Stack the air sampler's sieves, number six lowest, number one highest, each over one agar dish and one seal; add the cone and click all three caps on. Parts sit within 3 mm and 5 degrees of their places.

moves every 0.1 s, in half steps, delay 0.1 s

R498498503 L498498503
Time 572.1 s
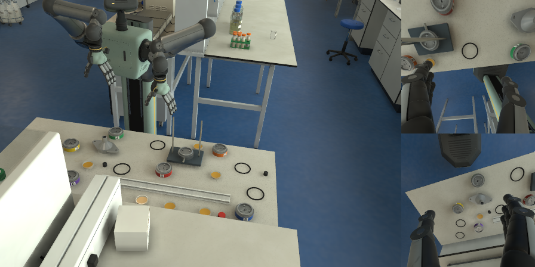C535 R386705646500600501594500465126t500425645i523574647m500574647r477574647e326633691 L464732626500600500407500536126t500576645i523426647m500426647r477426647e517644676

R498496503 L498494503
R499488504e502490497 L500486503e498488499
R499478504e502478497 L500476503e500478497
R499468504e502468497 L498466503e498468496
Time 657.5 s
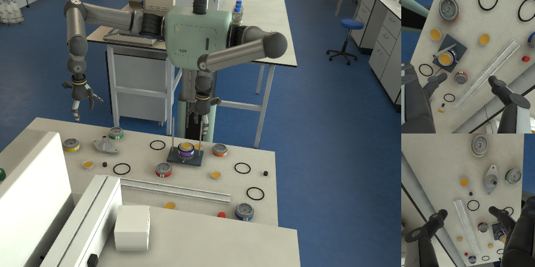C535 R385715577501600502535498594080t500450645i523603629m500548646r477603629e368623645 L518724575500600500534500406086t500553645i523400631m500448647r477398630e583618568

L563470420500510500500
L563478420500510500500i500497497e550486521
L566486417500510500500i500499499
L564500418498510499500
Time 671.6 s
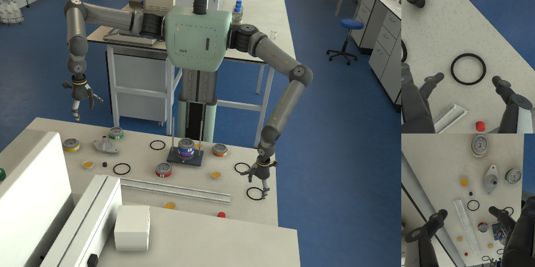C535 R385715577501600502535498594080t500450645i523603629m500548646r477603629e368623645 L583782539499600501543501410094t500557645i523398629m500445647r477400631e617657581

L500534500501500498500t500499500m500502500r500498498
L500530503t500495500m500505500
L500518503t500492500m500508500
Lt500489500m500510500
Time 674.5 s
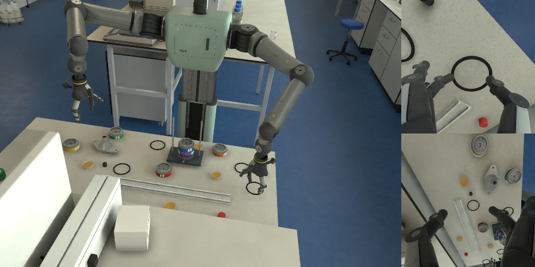C535 R385715577501600502535498594080t500450645i523603629m500548646r477603629e368623645 L577774543499600501543501410061t500544645i523422645m500465646r477419644e619654582

L458440533
L456442534
L454442535
L454440535
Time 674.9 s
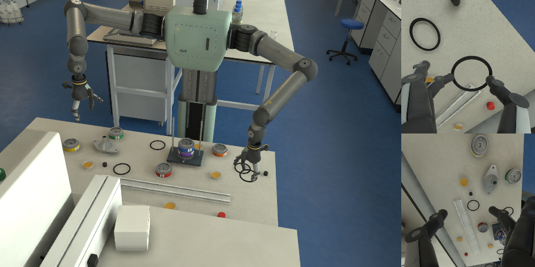C535 R385715577501600502535498594080t500450645i523603629m500548646r477603629e368623645 L569763550499600501543501410061t500544645i523422645m500465646r477422645e621649583

L454442535
L452442536
L453442537
L452442536e480470484
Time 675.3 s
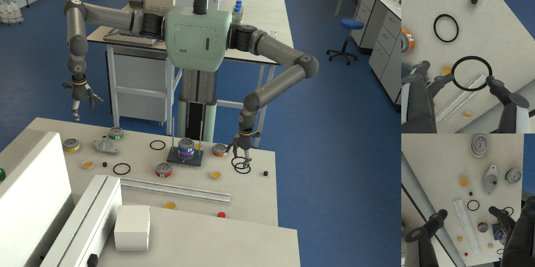C535 R385715577501600502535498594080t500450645i523603629m500548646r477603629e368623645 L558750557499600501543501410061t500544645i523422645m500465646r477422645e620644582

L453442537
L454442535
L452442536e468462480
L452442536e463448479
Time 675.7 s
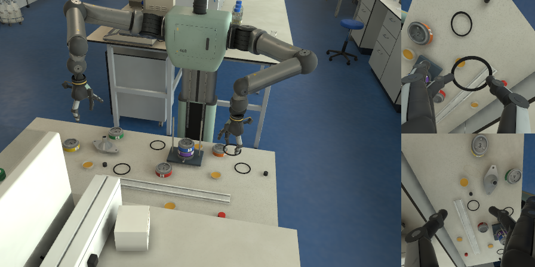C535 R385715577501600502535498594080t500450645i523603629m500548646r477603629e368623645 L548738565499600501543501410061t500544645i523422645m500465646r477422645e615637578

L453440537e456440481
L454442535e458440485
L453442537e457450487
L452444538e456452488
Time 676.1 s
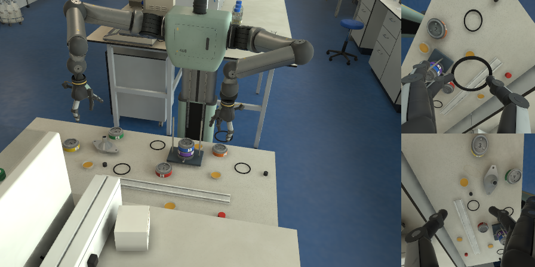C535 R385715577501600502535498594080t500450645i523603629m500548646r477603629e368623645 L538725572499600501543501410061t500544645i523422645m500465646r477422645e606624575

L449446539e446444491
L448452540e445446492
L445458543e443460491
L441464545e437472489
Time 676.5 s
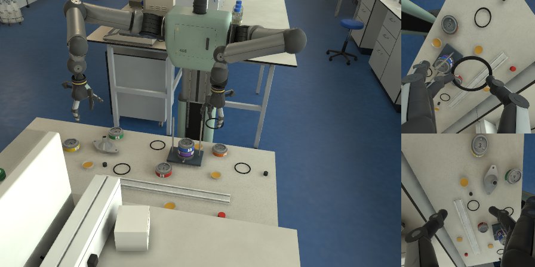C535 R385715577501600502535498594080t500450645i523603629m500548646r477603629e368623645 L527714581499600501543501410061t500544645i523422645m500465646r477422645e593613573

L442474548e433478488
L439484549
L438496550
L439510549
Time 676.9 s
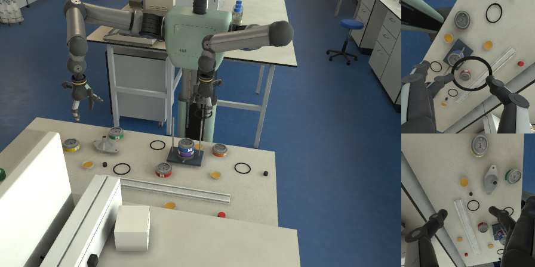C535 R385715577501600502535498594080t500450645i523603629m500548646r477603629e368623645 L513709591499600501543501410061t500544645i523422645m500465646r477422645e576609570

L441526545
L453546537
L466560530e433538488
L484572518
